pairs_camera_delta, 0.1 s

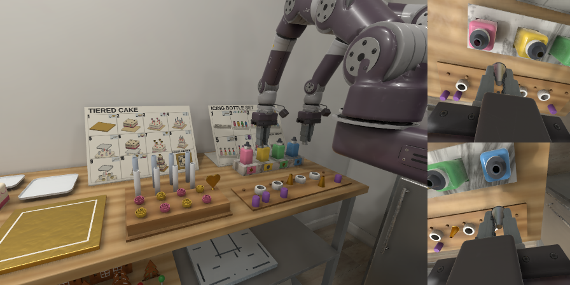R 413 -17 897, -3 96 28, 91 -9 41, 18. L 199 -2 828, -4 96 29, 91 -8 41, 18. Base. Camera 376, 3 -96 -29

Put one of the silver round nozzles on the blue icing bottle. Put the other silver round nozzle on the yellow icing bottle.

R: position x=-11 y=-37 z=+32 rotation rx=+0.3 ry=+0.0 rz=+0.0 grip=-18 | L: position x=+19 y=-34 z=+27 rotation rx=+0.2 ry=+0.1 rz=-0.2 grip=-18 | base forward=+0 left=+0 turn_left=+0.0
